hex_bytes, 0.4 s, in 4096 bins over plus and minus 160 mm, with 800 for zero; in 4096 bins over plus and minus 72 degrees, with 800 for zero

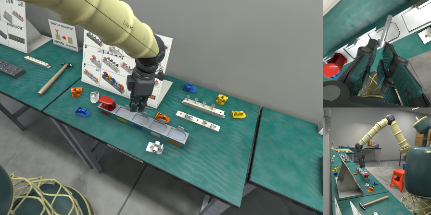R -84 515 435, -24 97 -6, 26 1 -96, 12. Base. Camera 637, 1 77 64, 100 -1 0

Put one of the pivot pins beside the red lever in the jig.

358752A4B7B89BF4F9F13800800800
